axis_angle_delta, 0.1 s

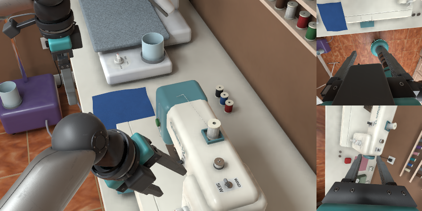R 487 -107 387, 56 15 -81, 80 15 58, 45. L 358 180 396, 0 0 -100, 0 -100 0, 80. Camera 362 -471 935, 21 69 -69, 96 -29 -1

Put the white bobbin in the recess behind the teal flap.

right position: 1.2 1.2 -1.6; rotation: 0.68 -0.21 -0.71 20.5; gripper: 4.0
left position: 0.0 0.0 0.0
